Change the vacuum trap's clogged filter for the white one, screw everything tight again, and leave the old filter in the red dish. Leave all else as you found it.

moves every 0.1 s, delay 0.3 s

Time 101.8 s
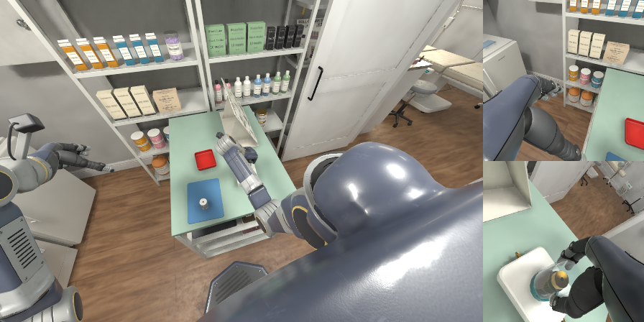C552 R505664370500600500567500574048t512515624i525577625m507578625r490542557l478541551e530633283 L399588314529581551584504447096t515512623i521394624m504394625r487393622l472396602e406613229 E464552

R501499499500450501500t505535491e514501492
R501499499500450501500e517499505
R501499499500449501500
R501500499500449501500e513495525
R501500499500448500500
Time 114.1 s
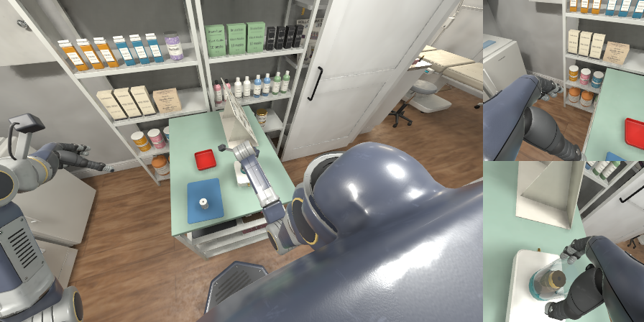C552 R505663370499600500545501589072t515503624i524590625m506591625r490541566l479539559e532634281 L399589314529581551585504447096t515512623i521394624m504394625r487393622l472396602e406613229 E464552

R499498499499554499500
R499498498499553500500
R499498498499551500500
R499498498499539500500
R499498498499518500500
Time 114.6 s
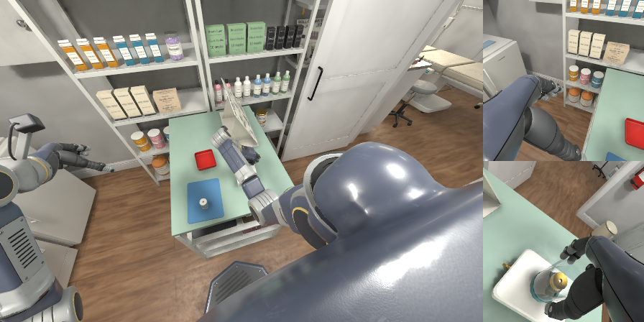C552 R506663371500600501600500508072t515503624i524590625m506591625r490541566l479539559e517625300 L399589314529581551585504447096t515512623i521394624m504394625r487393622l472396602e406613229 E464552

hold
hold
hold
R501500500500500500500
Rt500504500i500496500m500496500
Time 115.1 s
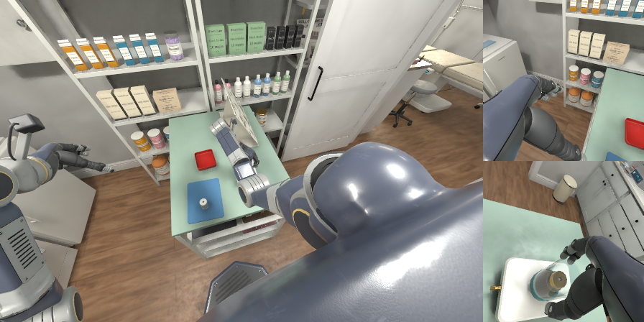C552 R505663370500600500596500473072t515503624i524590625m506591625r490541566l479539559e511619307 L399589314529581551584504447096t515512623i521394624m504394625r487393622l472396602e406613229 E464552

Rt500505500i500495500m500495500
Rt500505500i500495500m500495500
R500499498t500505500i500495500m500495500
Rt500504500i500495500m500495500
Rt500504500i500495500m500495500
